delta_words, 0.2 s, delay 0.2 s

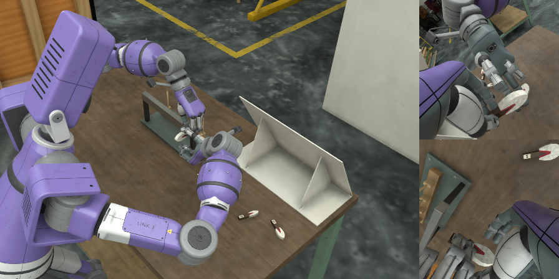R -67 949 1062, -69 0 73, -4 100 -4, 54, tips 15 12 124, 23 81 125, 6 81 125, -10 40 66. L -48 943 1100, 0 100 0, -67 0 74, 4, tips 15 -36 124, 24 -56 125, 6 -55 125, -10 -42 56. Base. Camera 1173, 1 67 75, 100 -2 0

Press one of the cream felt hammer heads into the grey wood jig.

R right 23 down 1 near 39 tipnear 1 tipright 1 close 1t500500500i500500500m500500500r500500499 L right 1 away 11 close 4t503472487i497514494m499514493r500500500 B500500500
